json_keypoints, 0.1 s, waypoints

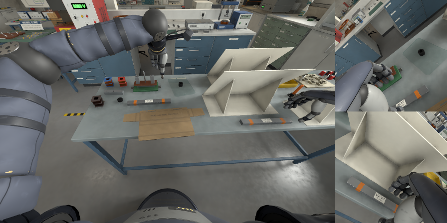R 432 -526 167, -1 1 -100, 100 2 -1, 57, tips 15 12 124, 21 84 126, 4 84 125, -12 83 122, -28 85 109. L 622 25 245, 0 0 -100, -100 -4 0, 58, tips 15 -11 124, 21 -84 126, 4 -84 125, -12 -83 122, -28 -85 109. Base. Head 0 49. Camera 128 0 519, 66 0 -75, 0 -100 0
{"right": {"points": [432.8, -526.9, 286.5, 393.2, -527.1, 166.8, 470.6, -525.2, 166.2], "thumb": [15.1, 11.6, 124.4], "index": [20.9, 84.1, 125.6], "middle": [4.1, 83.9, 125.4], "ring": [-12.4, 82.8, 121.7], "little": [-27.5, 85.1, 109.4]}, "left": {"points": [621.4, 24.9, 365.5, 583.0, 23.0, 245.3, 660.5, 26.4, 245.6], "thumb": [15.3, -11.3, 124.5], "index": [20.9, -84.2, 125.6], "middle": [4.1, -83.8, 125.4], "ring": [-12.4, -82.7, 121.6], "little": [-27.5, -84.9, 109.4]}, "base": [0.0, 0.0, 0.000], "head": [0.000, 0.850]}

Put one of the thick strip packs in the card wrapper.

{"right": {"points": [461.9, -536.2, 256.5, 428.2, -536.2, 136.5, 495.5, -536.1, 136.5], "thumb": [15.1, 22.6, 123.5], "index": [20.9, 79.1, 124.6], "middle": [4.0, 81.1, 125.4], "ring": [-12.5, 82.5, 121.7], "little": [-27.5, 85.0, 109.4]}, "left": {"points": [641.8, 54.7, 335.5, 608.0, 54.7, 215.5, 675.5, 54.8, 215.4], "thumb": [15.3, -22.3, 123.5], "index": [21.0, -79.2, 124.6], "middle": [4.1, -81.0, 125.4], "ring": [-12.5, -82.3, 121.6], "little": [-27.5, -84.0, 109.4]}, "base": [-0.4, 0.0, 0.000], "head": [-0.006, 0.848]}
